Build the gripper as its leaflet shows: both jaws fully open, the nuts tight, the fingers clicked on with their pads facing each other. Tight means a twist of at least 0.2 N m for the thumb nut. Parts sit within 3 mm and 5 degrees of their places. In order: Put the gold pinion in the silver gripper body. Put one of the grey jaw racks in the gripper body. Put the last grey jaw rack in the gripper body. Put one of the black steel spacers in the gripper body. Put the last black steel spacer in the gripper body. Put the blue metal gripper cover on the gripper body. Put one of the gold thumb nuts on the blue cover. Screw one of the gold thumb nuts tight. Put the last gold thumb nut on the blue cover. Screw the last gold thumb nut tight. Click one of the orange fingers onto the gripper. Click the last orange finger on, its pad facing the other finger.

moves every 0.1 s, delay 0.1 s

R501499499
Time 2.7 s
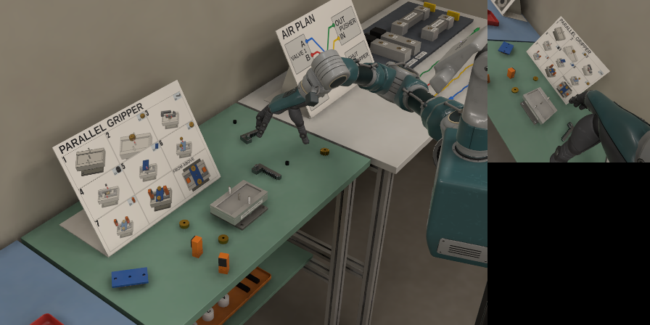C536 R525736602500600501405500532096t515488623i521606624m504606625r487607622l472604602e602723645

B503501496
B511505486
B523510473
B534515460
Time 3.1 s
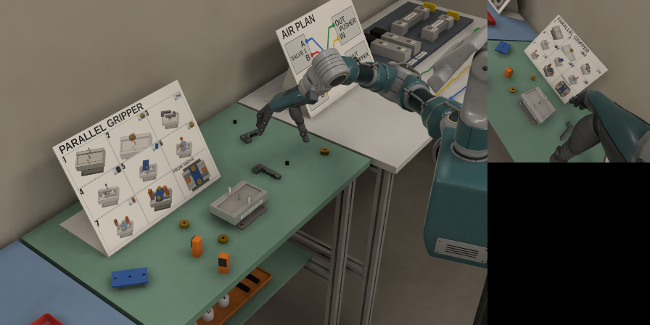C536 R525735605500600500406500534096t515488623i521606624m504606625r487607622l472604602e602723646

R497501498 B543518450
B548520444
B550520441
B549520441
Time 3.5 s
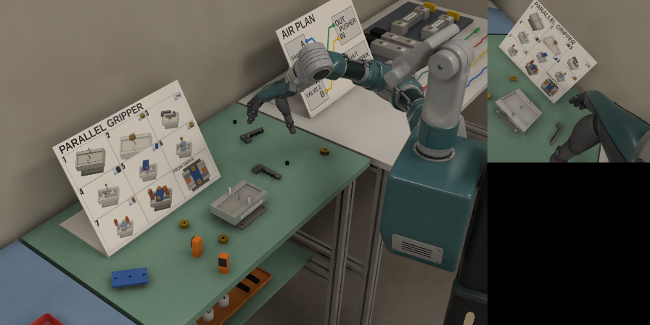C536 R517736618501600500412500548096t515488623i521606624m504606625r487607622l472604602e601723647

B546519445
B540516453
B531512464
B520508476
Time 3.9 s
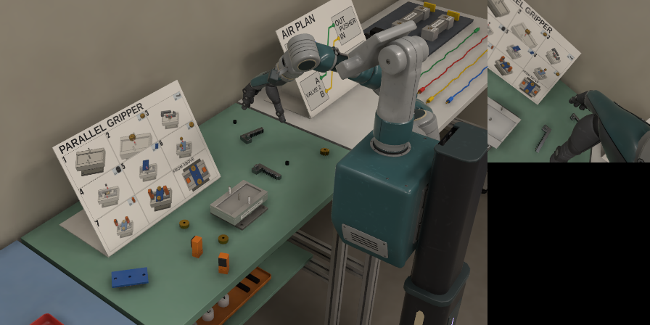C536 R513736633501600500421500561096t515488623i521606624m504606625r487607622l472604602e601723648

B508504489
hold
hold
hold
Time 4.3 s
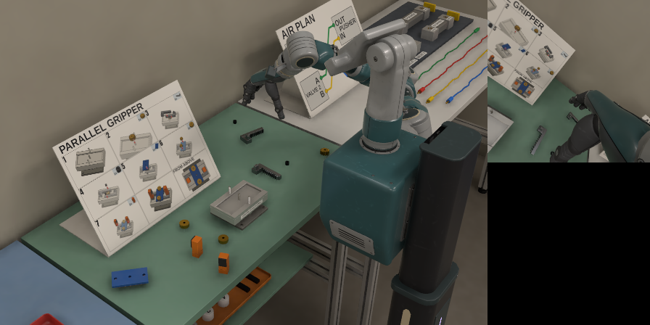C536 R514735636500600500423500563096t515488623i521606624m504606625r487607622l472604602e601723648

hold
hold
hold
hold
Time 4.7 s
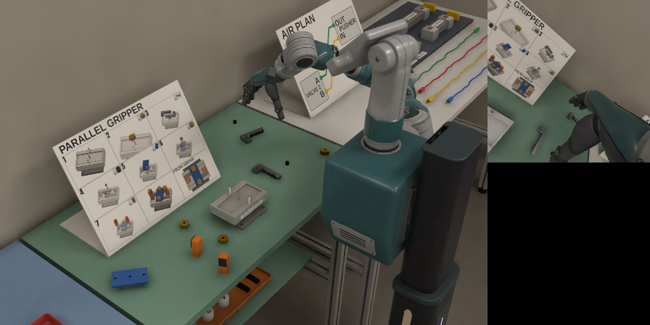C536 R513736636501600500423500563096t515488623i521606624m504606625r487607622l472604602e601723648

hold
Rr500499500
Ri501500500m501500500r500482501l500495503
Ri502500500r501452490l503467506
Ri502500500m502500500r502439461l507440489
Rr502459450l507445459
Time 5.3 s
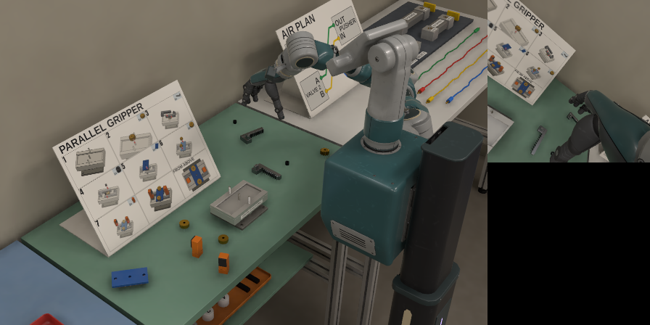C536 R513736636501600500423500563096t515488623i522605624m505606625r488582621l473592608e601723648

Rr501485464l502474455
Rr501498482l501496474
Rl500501491
Rt500502501i500495501m500498500r500500496l501500496
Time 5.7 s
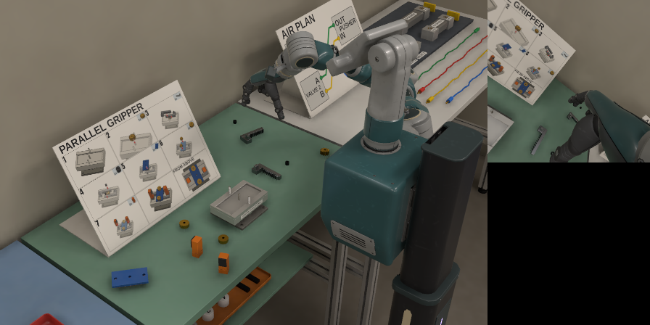C536 R513736636501600500423500563096t515488623i523606624m506606625r490540571l478539564e601723648

R503502500500498500500t500507501i500489501m500492500
R507505502500496500500t500511501i500486501m500488500
R513510506500492500500t500513501i501488500m500488500
R520516510500487500500t500512500i501489500m500488500
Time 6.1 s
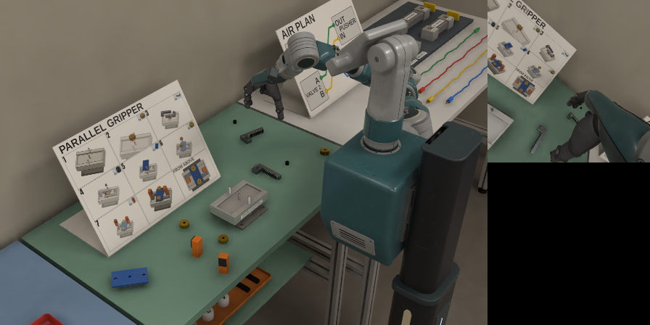C536 R515737637501600500421500561086t515495624i523594626m506598625r490540567l479539560e604723648

R527522515500483501500t500512500i500489500m500488500
R533527518500480501500t500512500i500489500m500488500
R535529520500478500500t500512500i500495500m500488500
R536530520501477500500i500495500m500495500
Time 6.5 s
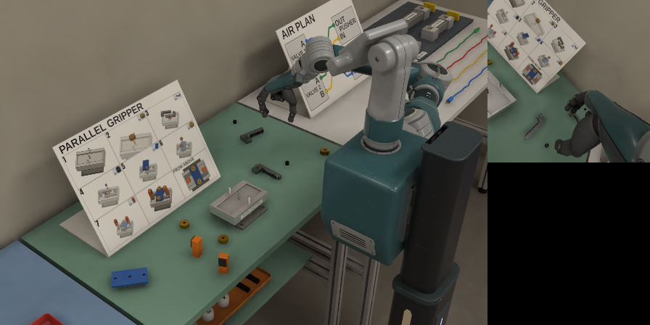C536 R526746643501600500409501540055t515511625i524579626m506583625r490540567l479539560e626721642

R536530520501477501500t500502500m500496500
R536530521500477501500t500498500i500499500m500499500
R536530522500477501500t500506499i500496499m500495499r500501499l500500499
R536530522501477500500t500501500i500499500m500499500
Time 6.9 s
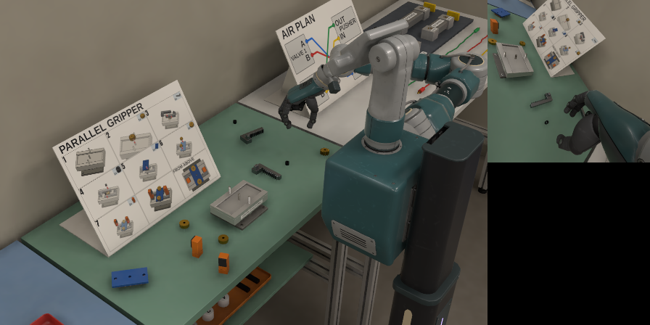C536 R541759652501600500400501507044t515517625i524575626m506576625r490540567l479539560e644709633

R535530520501477500500t500504500i500498500m500498500
R533530518501478500500t500499500i500501500m500501500
R525531513501483500500i500501500m500501500l500500501
R515531507500490500500
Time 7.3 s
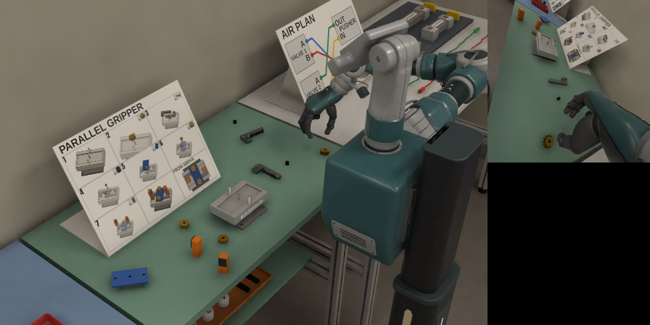C536 R556772661500600501403500474038t515520624i524573625m506573625r490541566l479539559e647706630

R507524502500495500500
R502515500
R500507498
hold
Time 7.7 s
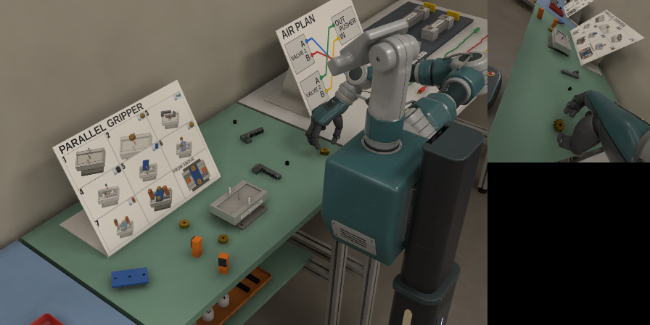C536 R560783663500600500407500465040t515519624i524574625m506574625r490541566l478539560e645709632

hold
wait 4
R500498498
hold
hold
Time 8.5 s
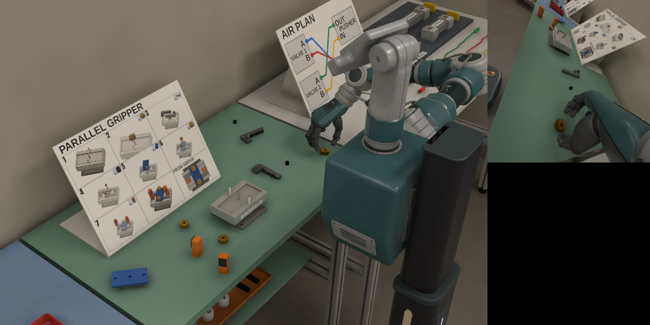C536 R560783663500600500406500465040t515519624i524574625m506574625r490541566l478539560e645709632

hold
R500504497
R499508496
R499511497
R500510498
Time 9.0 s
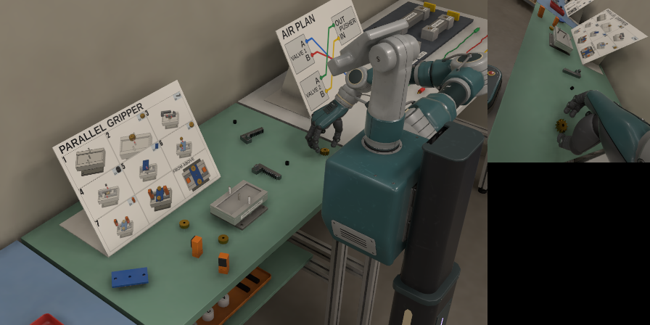C536 R560785662500600500407500465040t515519624i524574625m506574625r490541566l478539560e645709632

R501506499
hold
hold
hold
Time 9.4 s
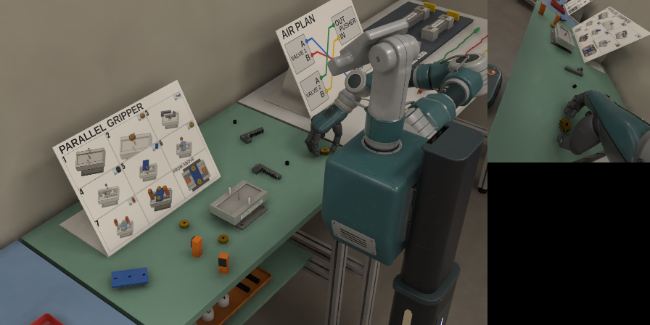C536 R560788662500600500407500465040t515519624i524574625m506574625r490541566l478539560e644710632

hold
R500500500t500505500i500495500m500495500
R499501500
Ri500495500m500495500
Rt500504500i500495500m500495500
Ri500495500m500495500
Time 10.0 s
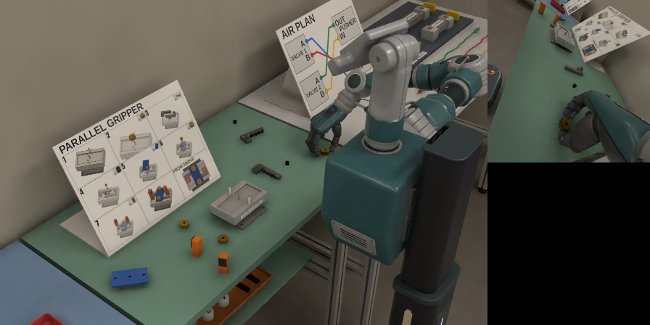C536 R560788663500600500406500465031t515523624i524569625m506569625r490541566l478539560e644710632

Rt500504500i500495500m500495500
Rt500504500i500495500m500495500
Rt500499500i500499500m500495500
Rt500499500m500495500
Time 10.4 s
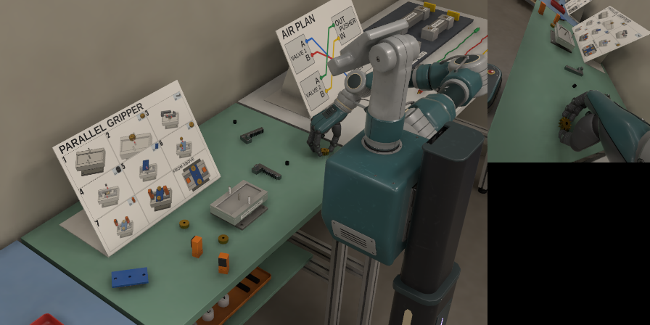C536 R560788663500600500406500465022t515526625i524564626m506563625r490541566l478539560e644710632

Rt500509498i499495499m500498499l501500499
Rt501518495i499491497m500496497r500500497l501500497
Rt501518495m500496497
R500498499t501516496i499492498m500493497r500500497l501500497
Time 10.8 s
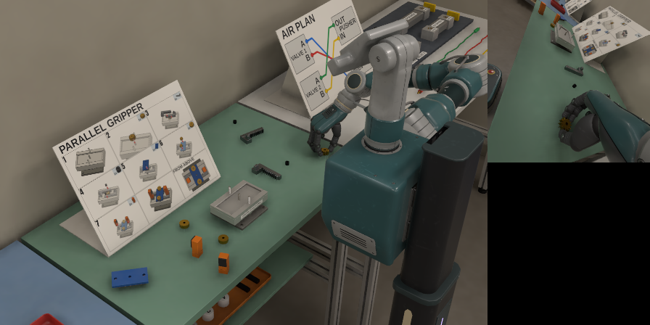C536 R560788663500600500407500465019t515527624i524562625m506562625r490541565l479539559e644710632

R500493499i498492498m500492497r500500497l501501497
R499486497
R491479489500499500500r500500497l500500498
R482476480500497500500l500500498
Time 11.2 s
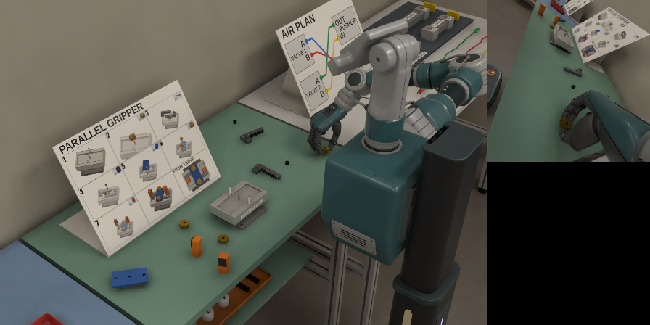C536 R560786662500600500407500464019t515528624i524562626m506562625r490541561l479540555e645710632

R472480469500496500500t502516496r500501497l500500498
R466486463500496500500
R464489460500496500500r500501498l500501499
R464490460500496500500
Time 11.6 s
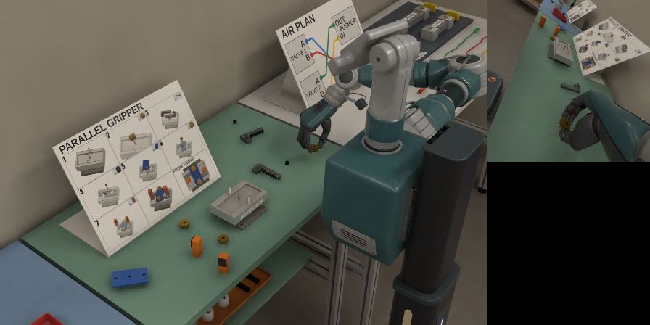C536 R549778651500600500408500460019t515528624i524562626m506562625r490541558l479540553e643712633

R464489460500496500500
R463489460500496500500i498491497r500501499l500501499e476520513
R463489460500496501500e470520513
R464490460500496501500e465519513
